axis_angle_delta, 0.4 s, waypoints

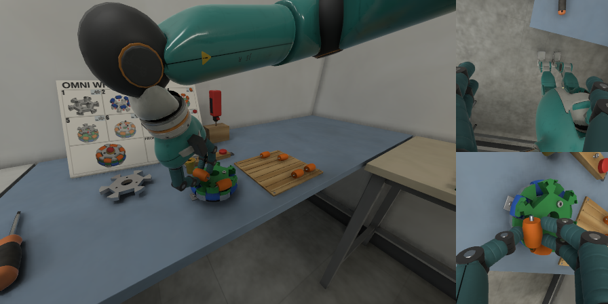R 431 -191 84, 28 -40 -87, 25 -85 47, 17, tips 0 -17 145, 12 17 146, -12 17 146. L 361 240 453, 0 0 -100, 0 -100 0, 126, tips 0 75 145, 12 -74 147, -12 -74 147. Base. Head -40 26. Camera 179 -59 270, 69 -58 -43, -64 -77 0

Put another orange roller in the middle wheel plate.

right position: 0.0 0.0 -0.8; rotation: 0.16 0.98 -0.11 0.7; gripper: 0.3; thumb: 0.0 1.0 -0.4; index: 0.0 -0.7 -0.2; middle: 0.0 -0.7 -0.2
left position: 0.0 -0.1 -0.1; rotation: -0.01 0.99 0.12 0.1
base: 0.0 0.0 0.0
